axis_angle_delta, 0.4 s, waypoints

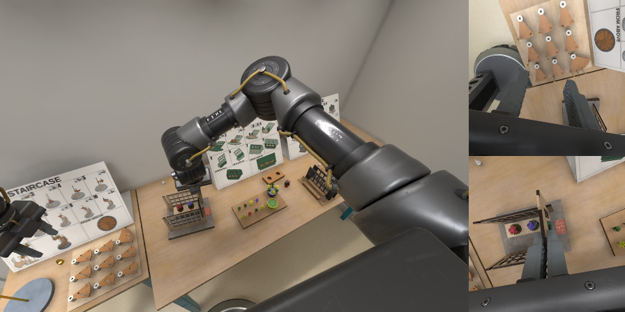R 541 -30 235, 37 -3 -93, -8 -100 0, 4. L 461 382 294, 0 0 -100, 92 -38 0, 44. Base. Head -20 46. Camera 126 -28 795, 66 -24 -72, -35 -94 0

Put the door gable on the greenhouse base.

right position: -0.1 0.0 -0.8; gripper: 0.0
left position: 0.0 0.0 0.0
base: 0.0 0.0 0.0
